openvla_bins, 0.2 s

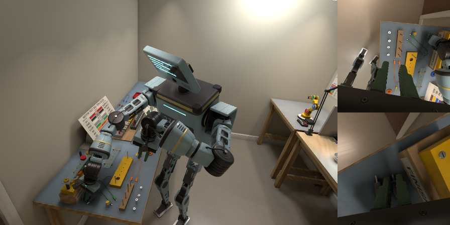R -471 478 1055, -35 87 33, -87 -44 23, 11. L -121 209 872, -25 82 51, -92 -36 13, 21. Base. Camera 995, 8 -87 -49

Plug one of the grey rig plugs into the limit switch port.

130 123 124 128 128 128 0 127 127 128 127 129 130 70 128 128 128
